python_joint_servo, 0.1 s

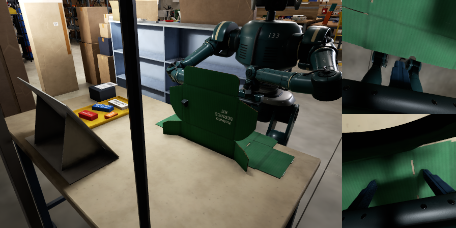R joints 59 24 -71 97 -126 95 -117, 469 -75 25, 14 -1 -99, 3 -100 1, 104. L joints 79 23 -103 134 -118 87 -63, 266 44 45, 14 -3 -99, 4 -100 3, 0. Torso joints 369. Base. Camera 1195 443 527, -66 -61 -43, -67 74 -1
right.servo_j([1.024, 0.418, -1.232, 1.693, -2.192, 1.664, -2.033])
right.gripper.move(0.104)
left.servo_j([1.378, 0.399, -1.795, 2.344, -2.052, 1.518, -1.105])
left.gripper.move(0.000)
torso.move(0.369)
base.move(0.000, 0.000, 0.000)

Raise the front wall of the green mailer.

right.servo_j([1.004, 0.415, -1.247, 1.662, -2.214, 1.624, -2.047])
left.servo_j([1.353, 0.352, -1.813, 2.316, -2.075, 1.525, -1.096])
